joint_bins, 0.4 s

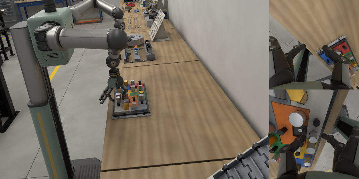R joints 91 25 -116 125 -67 -14 -8, 355 -91 59, 0 3 -100, -97 -25 -1, 42, tips 0 -32 145, 23 100 131, 0 28 147, -23 100 131. L joints 115 63 -123 127 -75 2 -73, 409 316 164, 0 0 -100, 72 -70 0, 48, tips 0 34 145, 23 -101 131, 0 -32 146, -23 -102 129. Torso joints 822. Base. Camera 444 -1515 772, 1 91 -42, 99 -5 -9

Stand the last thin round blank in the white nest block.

130 128 129 129 127 130 129 85 128 128 128 128 130 126 128 128 128 128 128 128 128 128 128 128 128 128 128 97 128 128 128 128 128 128 128 128 128 128 128 128 128 128 128 128
